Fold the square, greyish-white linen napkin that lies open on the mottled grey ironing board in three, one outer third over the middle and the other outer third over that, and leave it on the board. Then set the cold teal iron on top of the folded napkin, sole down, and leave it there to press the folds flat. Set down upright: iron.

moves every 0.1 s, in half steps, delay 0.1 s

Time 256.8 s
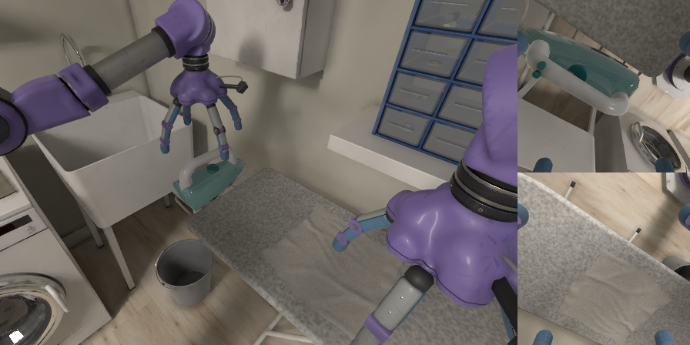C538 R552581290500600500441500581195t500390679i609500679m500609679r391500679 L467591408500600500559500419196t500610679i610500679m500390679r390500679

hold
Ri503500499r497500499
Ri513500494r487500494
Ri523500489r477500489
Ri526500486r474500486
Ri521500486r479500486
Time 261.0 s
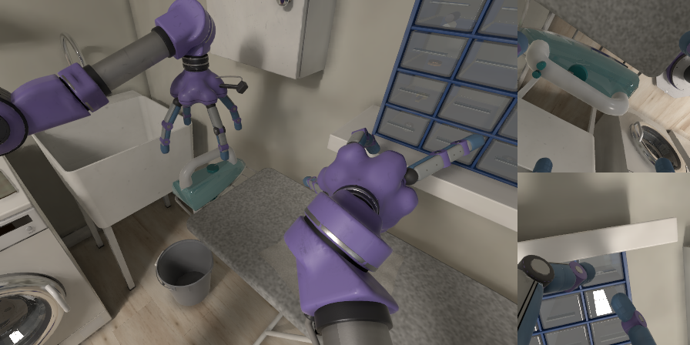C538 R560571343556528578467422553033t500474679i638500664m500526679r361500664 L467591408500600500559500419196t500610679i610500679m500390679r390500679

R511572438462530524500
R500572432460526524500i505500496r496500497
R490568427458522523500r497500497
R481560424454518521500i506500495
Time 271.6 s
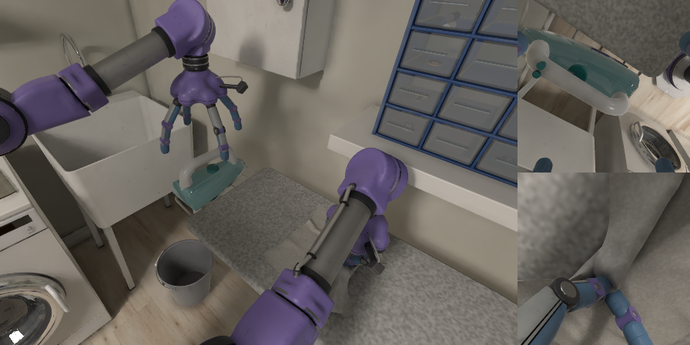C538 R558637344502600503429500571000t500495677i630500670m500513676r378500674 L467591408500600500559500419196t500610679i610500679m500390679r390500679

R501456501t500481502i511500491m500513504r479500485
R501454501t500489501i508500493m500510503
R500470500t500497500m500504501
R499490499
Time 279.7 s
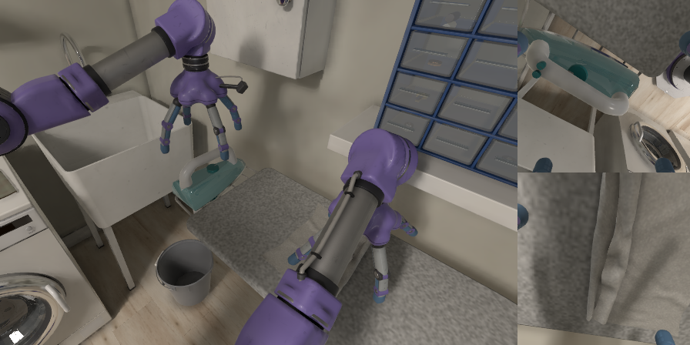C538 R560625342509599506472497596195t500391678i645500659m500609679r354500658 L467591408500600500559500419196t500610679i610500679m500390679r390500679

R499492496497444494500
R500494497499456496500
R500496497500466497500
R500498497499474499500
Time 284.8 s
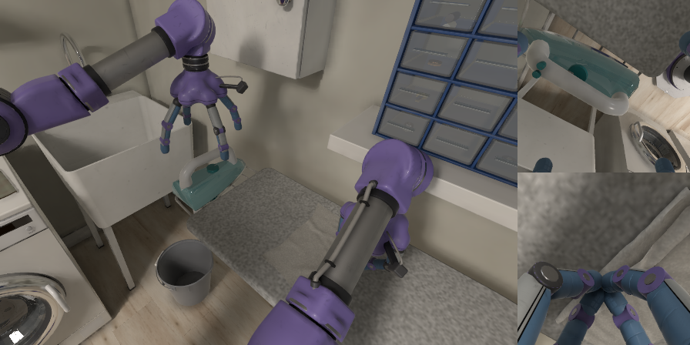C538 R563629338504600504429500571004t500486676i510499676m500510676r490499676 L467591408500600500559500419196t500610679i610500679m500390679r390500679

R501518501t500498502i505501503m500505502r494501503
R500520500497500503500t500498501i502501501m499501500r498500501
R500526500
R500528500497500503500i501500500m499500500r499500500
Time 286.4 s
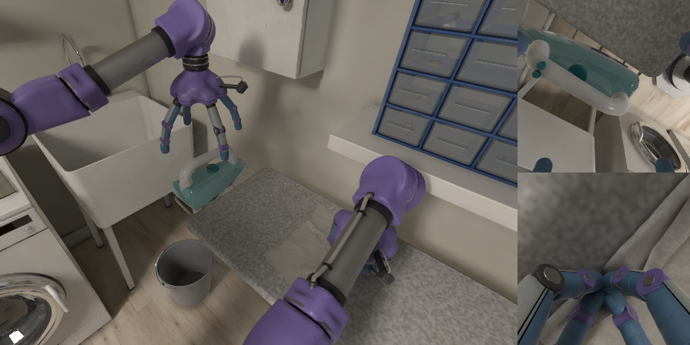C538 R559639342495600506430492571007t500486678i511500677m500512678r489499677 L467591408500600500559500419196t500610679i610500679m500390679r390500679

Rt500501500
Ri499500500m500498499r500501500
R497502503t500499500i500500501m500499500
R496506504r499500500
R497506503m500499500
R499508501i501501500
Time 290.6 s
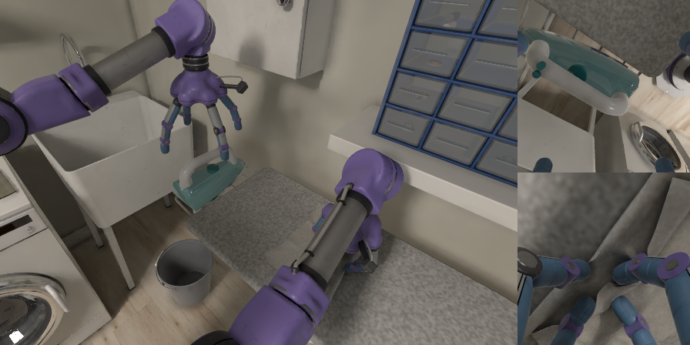C538 R555639346498600504430496571040t500467676i527500675m500527674r473500674 L467591408500600500559500419196t500610679i610500679m500390679r390500679

Rt500498502i505500503m500505503r496500503
Rt500497502i505500502r496500502
Rm500503502r497500502
Ri502500501
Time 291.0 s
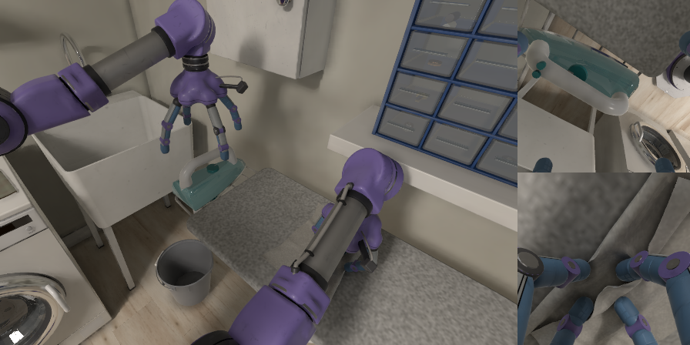C538 R555639346498600504430496571045t500467677i532500677m500531677r469500677 L467591408500600500559500419196t500610679i610500679m500390679r390500679

Rm500502501r498500501
Ri501500501
hold
R497502503t500497502i502500501m500501501r498500501
R485502514t500491502i509500501m500508501r492500501
R477502522t500481502i520500501m500519501r481500501
R480504519t500481500i524500500m500524500r476500500
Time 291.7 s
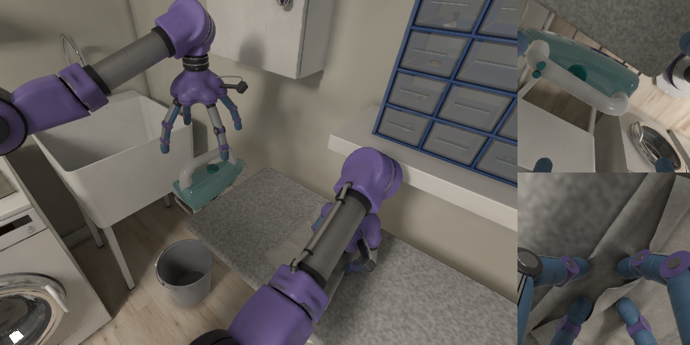C538 R554639347498600504430496571053t500462678i535500678m500535679r464500679 L467591408500600500559500419196t500610679i610500679m500390679r390500679

Rt500483500i518500500
R499506501500500500500t500486500i511500500
Rt500489501i507500501m500504500
Rt500492500i505500500
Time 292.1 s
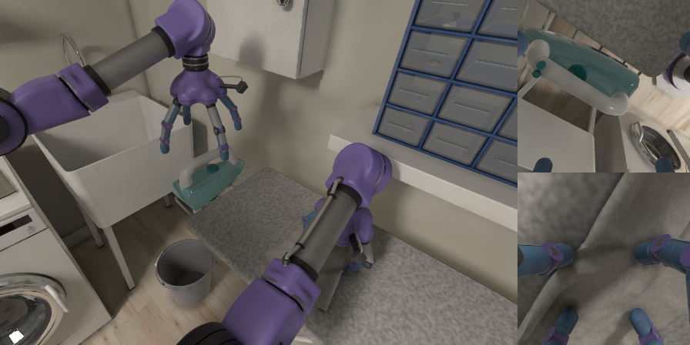C538 R551639350498600503430497571099t500440678i557500678m500559679r441500679 L467591408500600500559500419196t500610679i610500679m500390679r390500679

Ri505500500
hold
Rt500499501i504500501
Rt500500501
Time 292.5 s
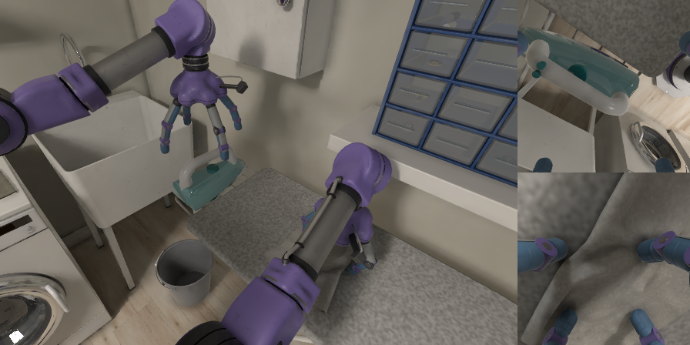C538 R551639350498600503430497571103t500436678i561500678m500559679r441500679 L467591408500600500559500419196t500610679i610500679m500390679r390500679

R500498500500500500500t500501501
R500488500501500499500t500501501i501500501
R499474499503500494500t500503500
R497458497505500490500t500503500i498500500
R494446497506500489500i497500500
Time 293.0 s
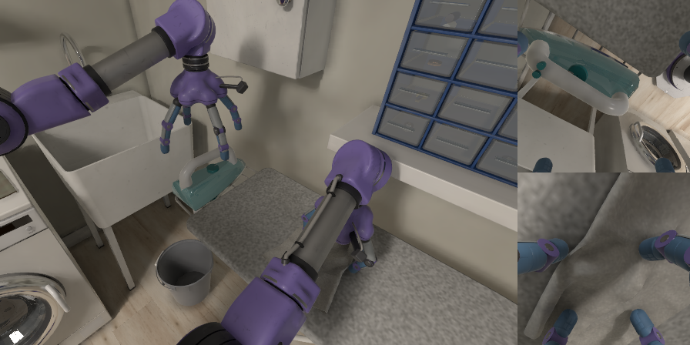C538 R551635350501600504430498571101t500438679i563500679m500559679r441500679 L467591408500600500559500419196t500610679i610500679m500390679r390500679

R493450498506500489500
R492462497507500490500t500501500
R493472498507500493500i499500499
R494480497504500496500
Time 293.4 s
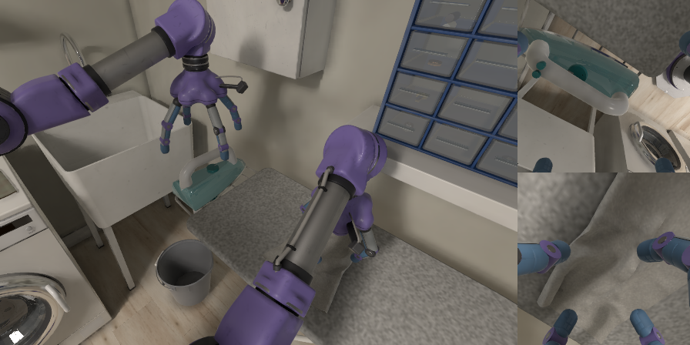C538 R550625349509599510430500571100t500440679i560500679m500559679r441500679 L467591408500600500559499419196t500610679i610500679m500390679r390500679

R497488500
hold
hold
hold
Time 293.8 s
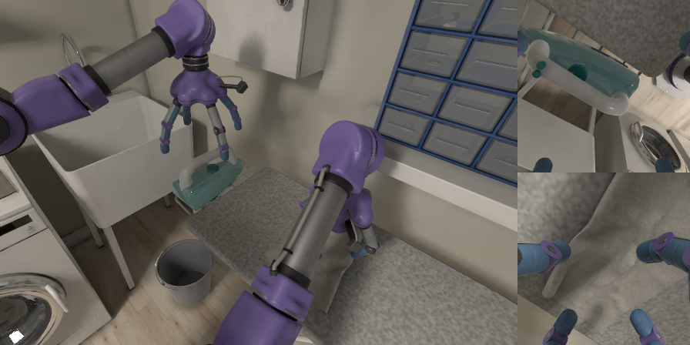C538 R550623349511599511430500571099t500440679i559500679m500559679r441500679 L467591408500600500559500419196t500610679i610500679m500390679r390500679

Rt500498500i504500501m500502500r496500501
Rt500487503i518500502m500513503r476500503
Rt500470504i552500498m500530504r454500500
Rt500459500i570500486m500542500r436500489
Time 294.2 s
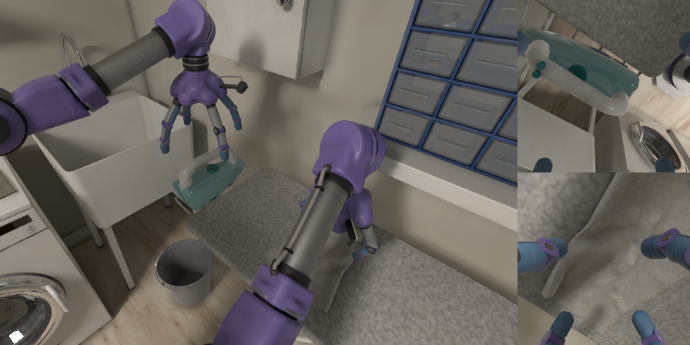C538 R550623349510599511430500571117t500431681i571500681m500568681r426500682 L467591408500600500559500419196t500610679i610500679m500390679r390500679

Rt500469497i554500484m500535496r446500482
Rt500482497i532500484m500521496r462500479
Rt500491498i518500487r481500486
Rt500494498r489500491
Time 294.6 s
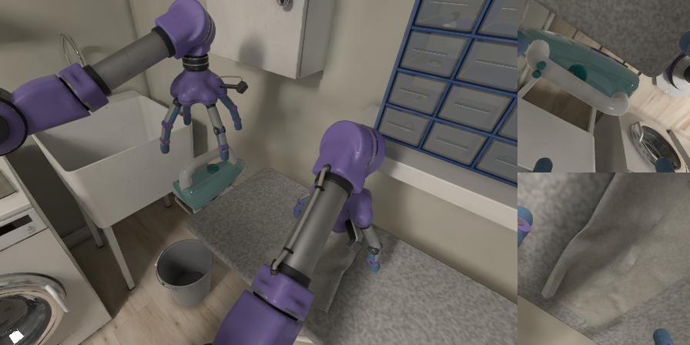C538 R550623349510599511430500571195t500393680i639500664m500608679r361500663 L467591408500600500559500419196t500610679i610500679m500390679r390500679

Rt500497499
R500500500500506500500t500514500m500489500
R501504501501520501500t500514500m500488500
R504506502501534504500t500511499m500490499
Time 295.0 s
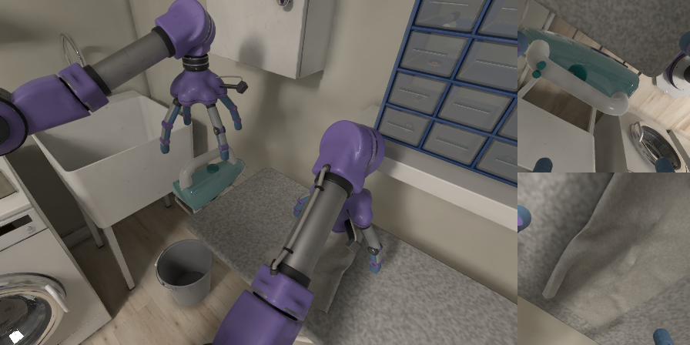C538 R550623349511599511432499573185t500398680i643500660m500603680r354500657 L467591408500600500559500419196t500610679i610500679m500390679r390500679

R508508503501546504500t500506499m500490499
R510510505501556504500t500505500m500489500
R507512504501564507500t500505500m500488500
R508512503503568509500t500506500m500488500
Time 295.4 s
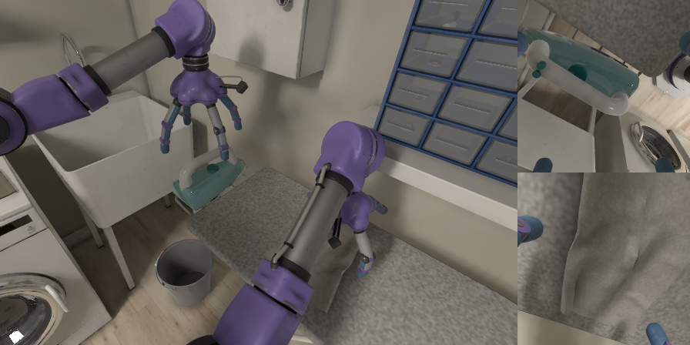C538 R551625350510599508462497593162t500407679i643500660m500589679r354500657 L467591408500600500559500419196t500610679i610500679m500390679r390500679

R510512505501568507500t500508500m500488500
R510512505501568507500t500508500m500488500
R510512505501568507500t500508500m500488500
R511512503501568507500t500508500m500489500
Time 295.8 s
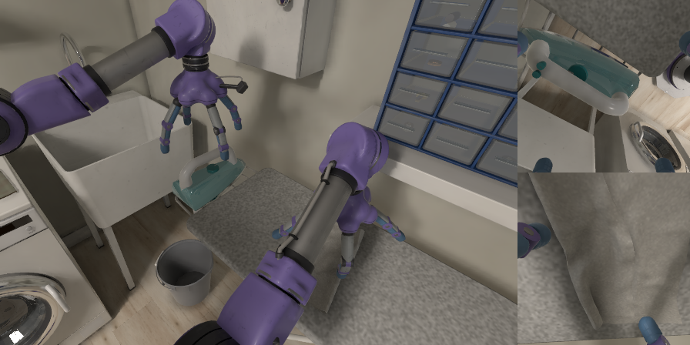C538 R553628351507600504513495599137t500417679i643500660m500574679r354500657 L467591408500600500559500419196t500610679i610500679m500390679r390500679

R510512505501570507500t500508500m500495500
R507512504503564506500t500509500m500496500
R507512502501552504500t500508500
R507516499501538504500t500501500m500495500r500500501
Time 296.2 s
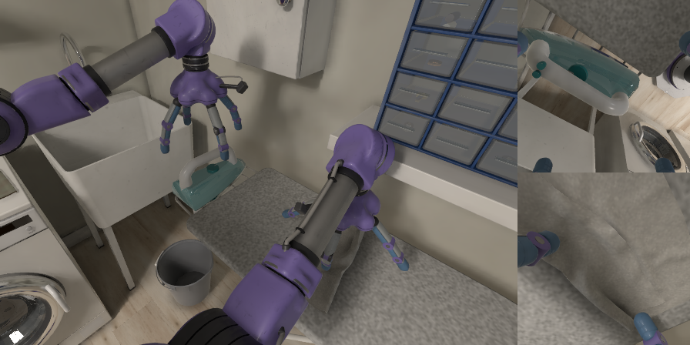C538 R555631351504600502561496579117t500429679i643500660m500566679r354500657 L467591408500600500559500419196t500610679i610500679m500390679r390500679

R509524497498520504500t500509499i499500500m500484497r505500504
R507530496497508503500t500505500i503500497m501500500r501500500
R504526496497502503500m500505501
R504520496i503500497r495500496
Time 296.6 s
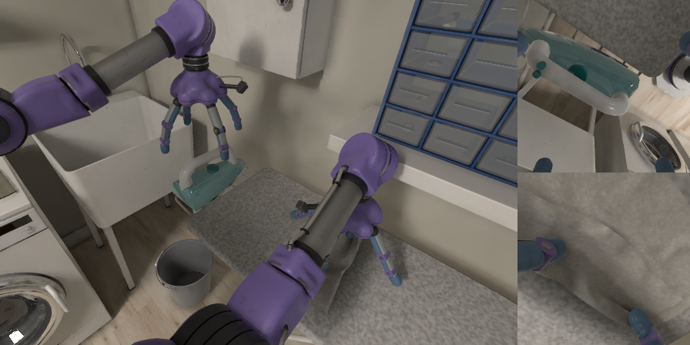C538 R556636351501600500569499572104t500435678i641500662m500559678r360500663 L467591408500600500559500419196t500610679i610500679m500390679r390500679

R503516497i503500497r492500493
R501512499m500501500r495500496
Ri503500497r497500497
hold
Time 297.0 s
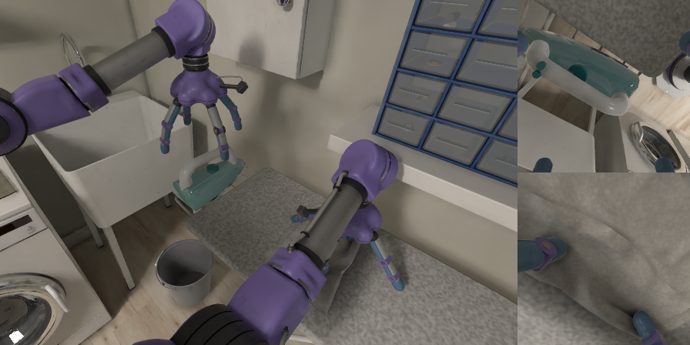C538 R557639350501600500569499573110t500435679i640500663m500565679r354500658 L467591408500600500559500419196t500610679i610500679m500390679r390500679

Ri503500497
Ri504500497
R501500499
R504500496499502501500
R507500493499504501500i505500496
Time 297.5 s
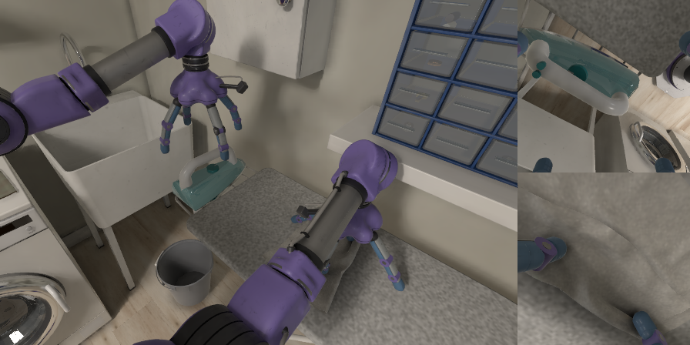C538 R557639350501600500569499573110t500435679i640500663m500565679r354500657 L467591408500600500559500419196t500610679i610500679m500390679r390500679

R510500490501508501500i505500496
R512500486501510501500
R512500486500508500500i502500498
R509500492499506501500i502500498
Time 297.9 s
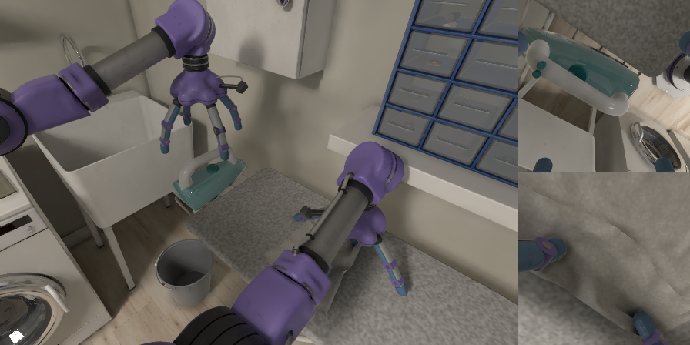C538 R559639348500600500572500569110t500435679i644500659m500565679r354500657 L467591408500600500559500419196t500610679i610500679m500390679r390500679

R504500496
R503500497500502500500i503500497
hold
hold
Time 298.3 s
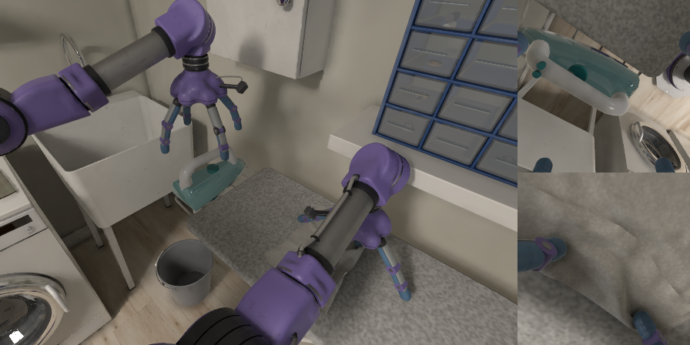C538 R560639347500600500574500567110t500435679i644500660m500565679r354500657 L467591408500600500559500419196t500610679i610500679m500390679r390500679

hold
R502482496501490499500
R500464492503480494500
R496452496504466493500
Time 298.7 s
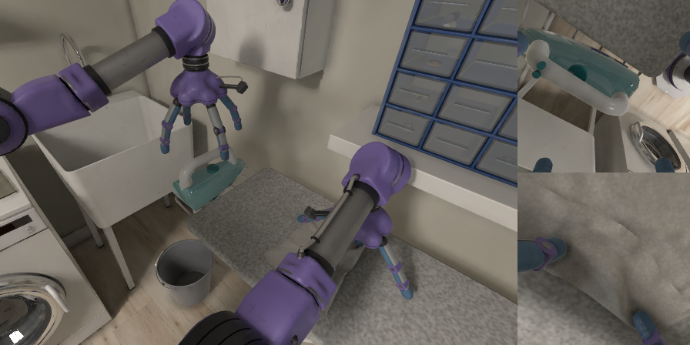C538 R560635346501600501569498572110t500435679i643500660m500565679r354500657 L467591408500600500559500419196t500610679i610500679m500390679r390500679

R487454504504454493500
R478466512502442496500
R471480519499436496500
R469488523499436496500
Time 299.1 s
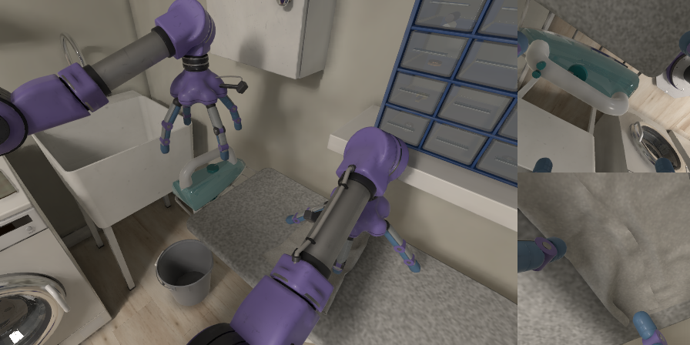C538 R557628348505600504541494591110t500435679i643500660m500565679r354500657 L467591408500600500559500419196t500610679i610500679m500390679r390500679

R469488526499436496500
R468488524496434496500
R468488524497434494500
R467494526499436496500
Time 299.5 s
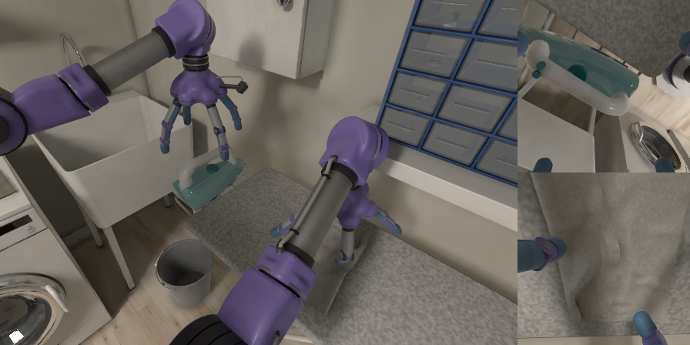C538 R550625353506600505494495600110t500435679i643500660m500565679r354500657 L467591408500600500559500419196t500610679i610500679m500390679r390500679

R468500527497436497500
R466504529496440496500
R469506526496446496500
R472506520497458497500
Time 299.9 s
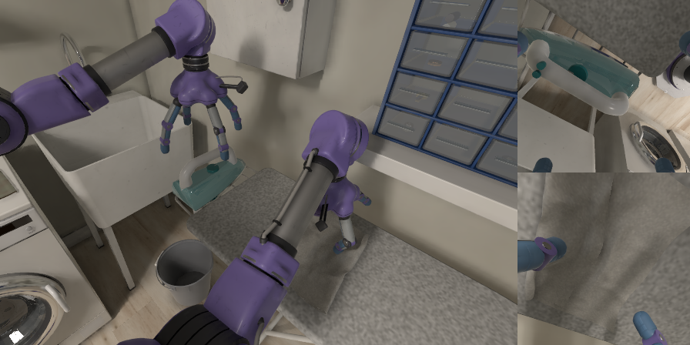C538 R543625359506600506450498587110t500435679i643500660m500565679r354500657 L467591408500600500559500419196t500610679i610500679m500390679r390500679

R480506516499468499500
R484504512499476499500
R491502508499482499500
R496500504500490500500
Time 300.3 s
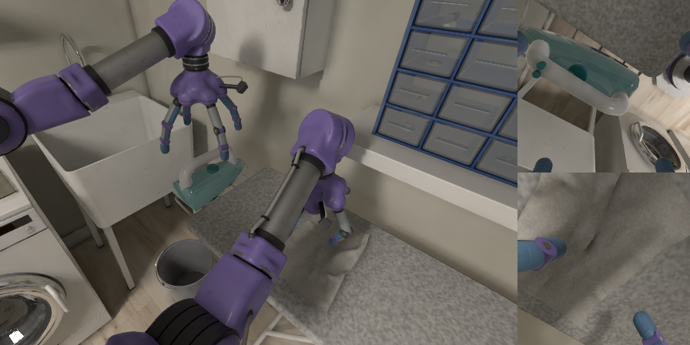C538 R539626362506600506432500573110t500435679i643500660m500565679r354500657 L467591408500600500559500419196t500610679i610500679m500390679r390500679

hold
hold
R499508501499498501500t500506500i503500497m500494500
R497516506497496503500t500512500m500488500
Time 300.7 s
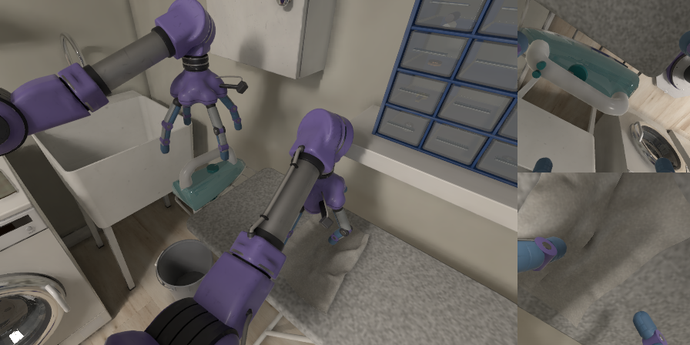C538 R539626362506600506429500571110t500435679i643500660m500565679r354500657 L467591408500600500559500419196t500610679i610500679m500390679r390500679

R496520507496496504500t500512500m500488500
R497518506496496504500t500512500i503500497m500487500
R497518503t500512500m500487500
R497518503499498501500t500512500m500487500
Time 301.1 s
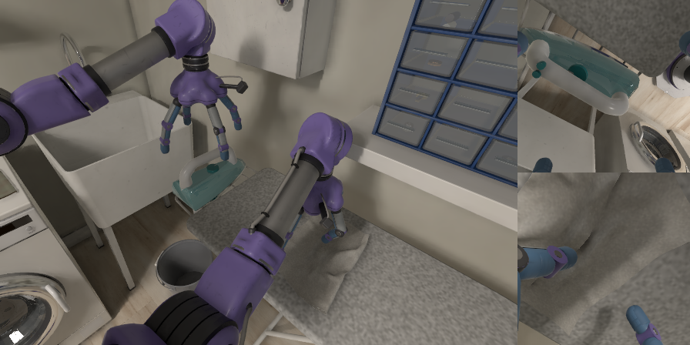C538 R538630363503600503427500569079t500451679i642500661m500550679r354500657 L467591408500600500559500419196t500610679i610500679m500390679r390500679

R497520503499498501500t500512500m500487500
R500518503499498501500t500512500m500487499
R500516500t500512500m500487499
R500516500499500501500t500502499m500495498r501500501
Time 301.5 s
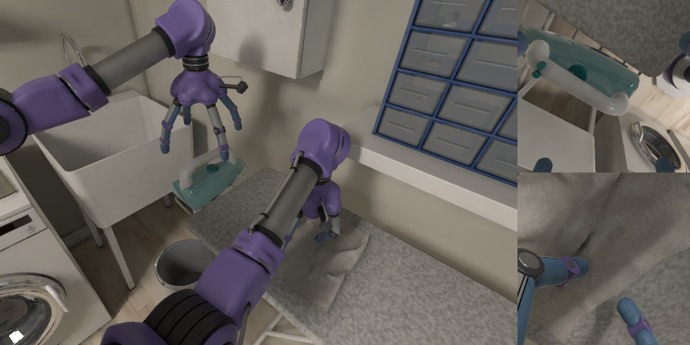C538 R538635363502600502426500568044t500469679i642500661m500532679r354500657 L467591408500600500559500419196t500610679i610500679m500390679r390500679

R499514501499500501500t500509496i501500499m500485494r505500504
R499510501t500502499i504500496m500497499r500500501
R500510500t500510497i502500499m500487495r504500503
R501510499t500515493i498500501m500480489r507500506
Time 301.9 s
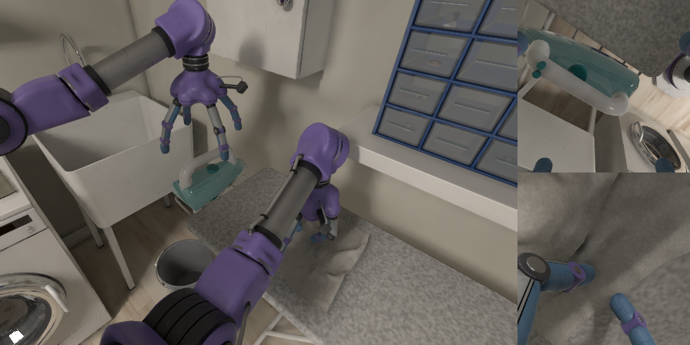C538 R537637364501600501426500568030t500474677i641500662m500523676r356500659 L467591408500600500559500419196t500610679i610500679m500390679r390500679

Rt500499502i504500496m500504503r497500498
R500502500t500498502i502500498m500503503r498500498
Rt500490505i505500496m500514508r495500496
R500500500499500501500t500496503r497500497
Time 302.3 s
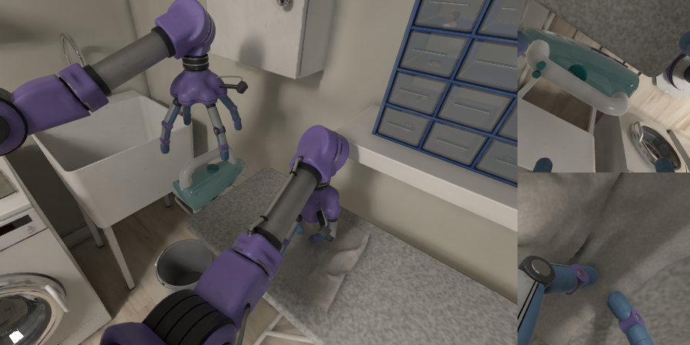C538 R538638364501600502426500568021t500478676i643500660m500519675r358500661 L467591408500600500559500419196t500610679i610500679m500390679r390500679

Rr495500496
Rt500499501
Rr498500498
R500502500
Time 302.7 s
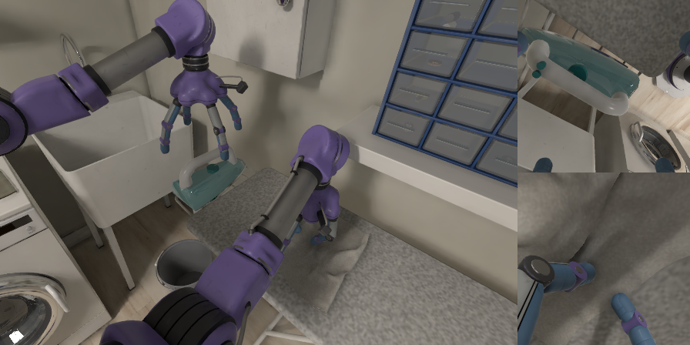C538 R538638364501600501426500568032t500474679i646500657m500525678r354500658 L467591408500600500559500419196t500610679i610500679m500390679r390500679

R500506500
R500508500
R500508500
R500508500
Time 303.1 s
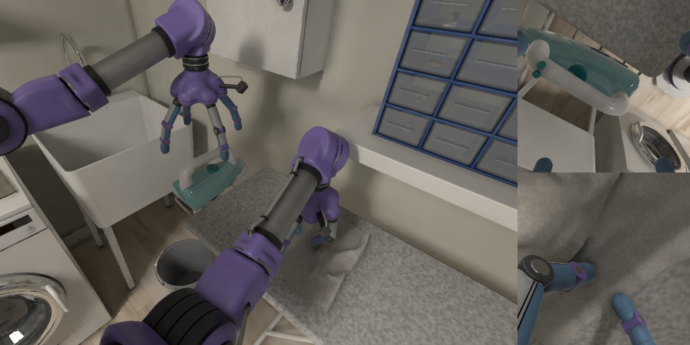C538 R538639364501600501426500568032t500474679i646500658m500526678r354500657 L467591408500600500559500419196t500610679i610500679m500390679r390500679

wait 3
Rt500505500m500496500
hold
Rt500505500
Rt500505500m500496500
